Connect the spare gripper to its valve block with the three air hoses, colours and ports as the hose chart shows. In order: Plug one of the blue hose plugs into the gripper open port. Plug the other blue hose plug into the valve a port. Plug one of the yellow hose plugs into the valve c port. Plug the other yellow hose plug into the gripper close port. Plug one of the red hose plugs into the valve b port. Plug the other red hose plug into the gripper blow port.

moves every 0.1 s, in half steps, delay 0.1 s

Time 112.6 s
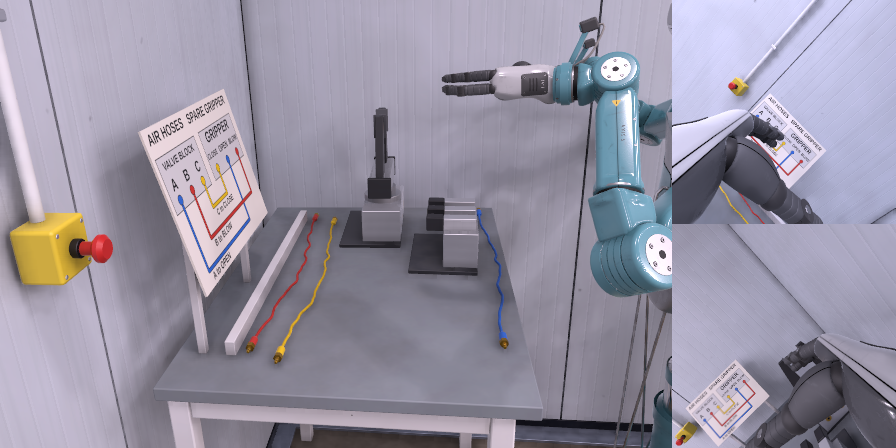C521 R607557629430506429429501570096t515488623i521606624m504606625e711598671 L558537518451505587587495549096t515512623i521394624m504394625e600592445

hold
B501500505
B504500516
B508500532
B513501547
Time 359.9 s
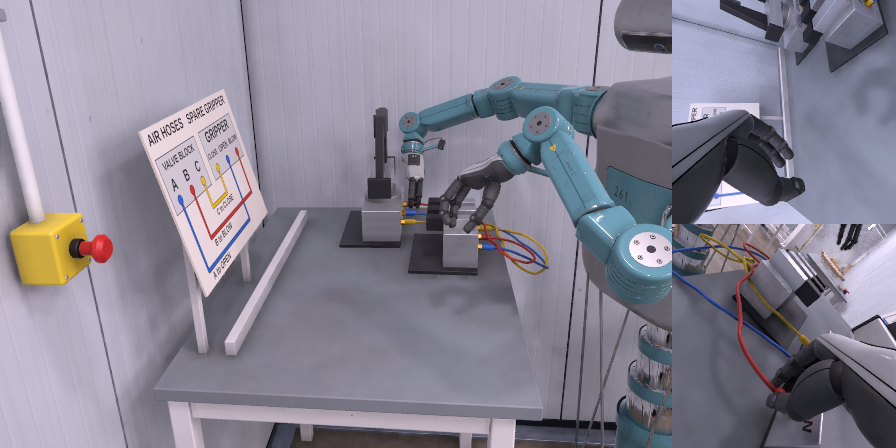C521 R548644664494600501487500401006t516537624i523555625m504560626e610573660 L552602514454582466560500420026t515474625i521432625m504433625e607597452

R504500499t502525489i497484493m500490495
R502500500t500508497i499498498m500498498
Rt499495500i500508500m501504500
R502500500t499493500i500509500m501505500
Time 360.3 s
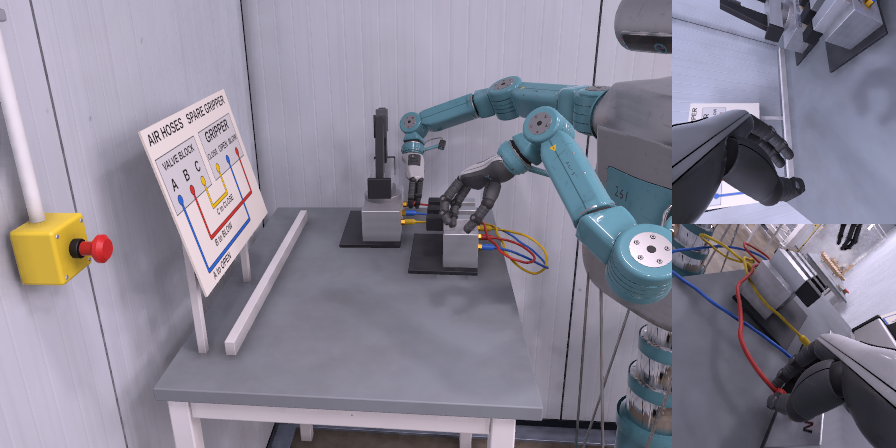C521 R548644664494600501487500401008t515536624i521557625m504561626e610573660 L552602514454582466560500420026t515474625i521432625m504433625e607597452

Rt500492500i499508500
Rt500495500i499504500
Rt500499500i500501500
Ri500499500
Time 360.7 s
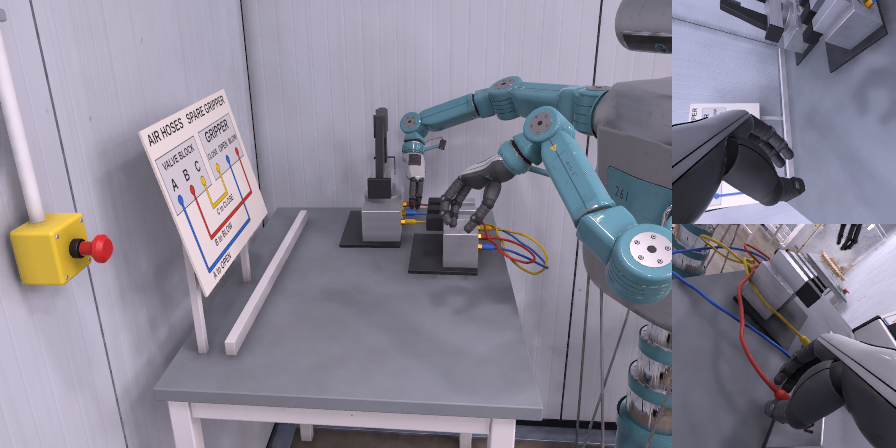C521 R549644664495600501487500401022t515529624i521565625m504565626e610573660 L552602514454582466560500420026t515474625i521432625m504433625e607597452

hold
R500496500t500497500i500502500m500503499
R502488500499500504500
R508474499501500508500m500502500
R514456498502500514500
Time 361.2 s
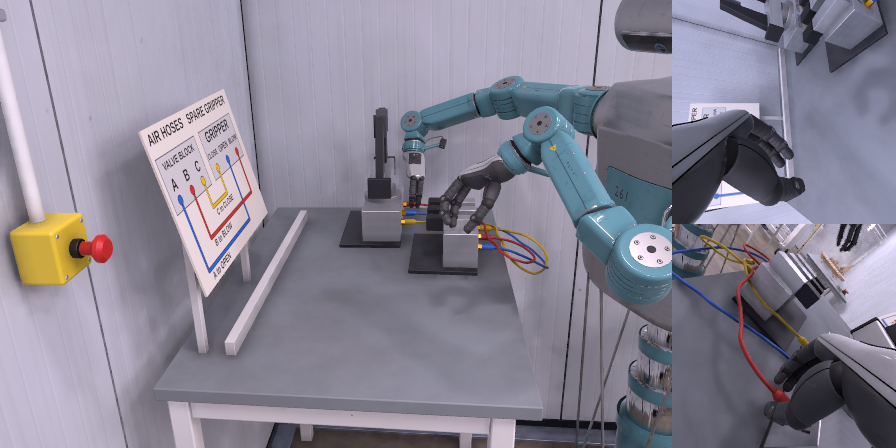C521 R549642664493600501487500401025t515527624i521567625m504567625e611572660 L552602514454582466560500420026t515474625i521432625m504433625e607597452

R523442493501500520500t500495500i500506500m500505500
R530436490502500529500t500493500i500507500m500507500
R538434487505500539500e620514520
R545434482506500547500e634528509
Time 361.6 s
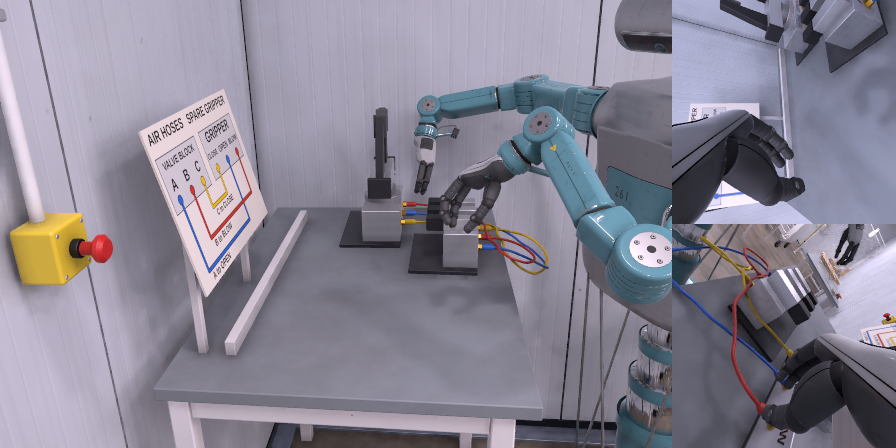C521 R553630662476597503487500401036t515522624i521572625m504573625e627572665 L552602514454582466560500420026t515474625i521432625m504433625e607597452

R547438478506502547500e630530495
R543444479504500545500
R532456484503500537500
R522470489503500525500
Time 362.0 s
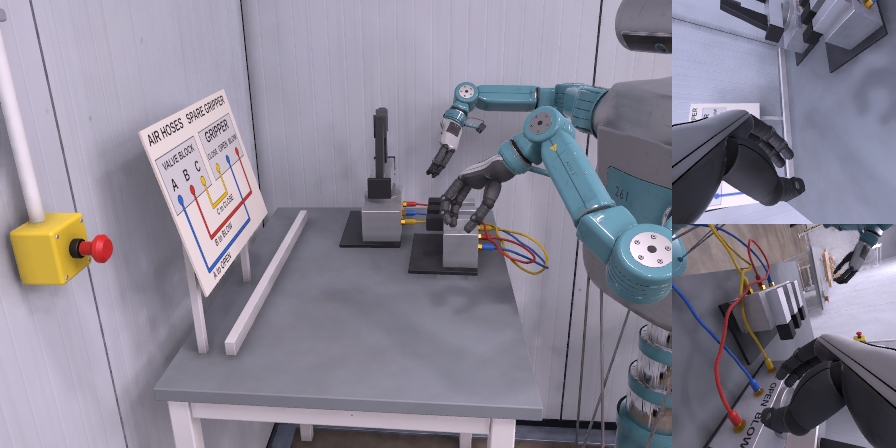C521 R561617659446584508486500401040t515519624i521574625m504574625e653577665 L552602514454582466560500420026t515474625i521432625m504433625e607597452

R513486494500500512500
R504494497
hold
hold
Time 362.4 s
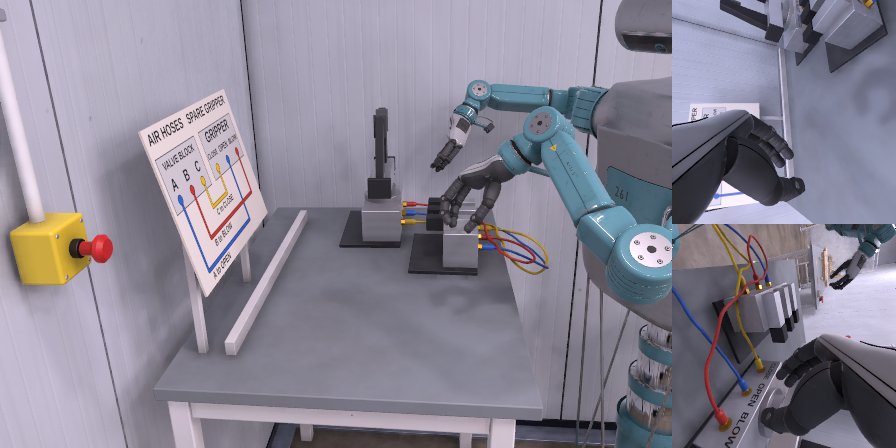C521 R563614657439579509485500401040t515519624i521574625m504574625e661580663 L552602514454582466560500420026t515474625i521432625m504433625e607597452

hold
hold
hold
hold
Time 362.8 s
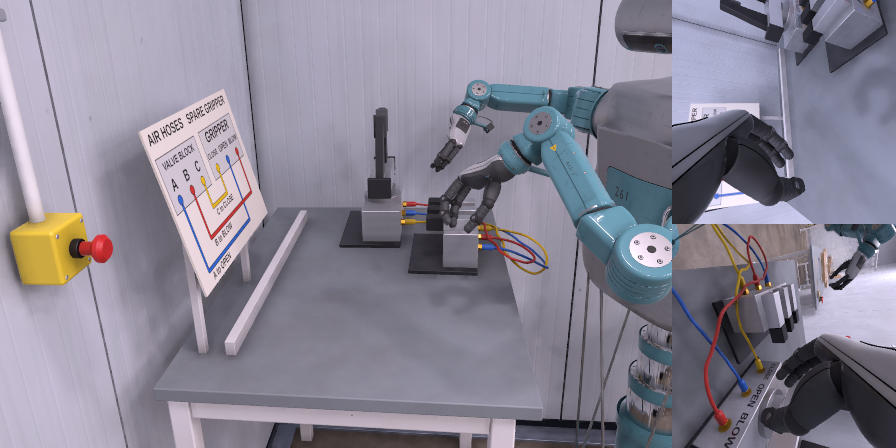C521 R563614657439579509486500401040t515519624i521574625m504574625e661579663 L552602514454582466560500420026t515474625i521432625m504433625e607597452

hold
hold
hold
hold
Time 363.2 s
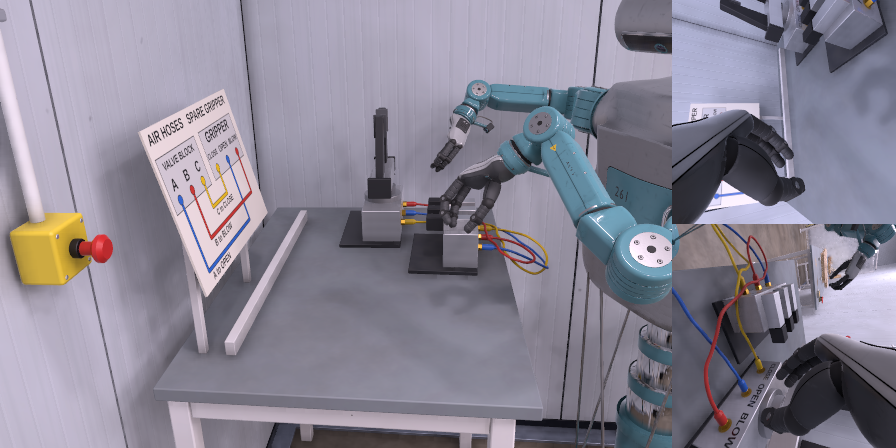C521 R563614657439579509486500401040t515519624i521574625m504574625e661579663 L552602514454582466560500420026t515474625i521432625m504433625e607597452

done
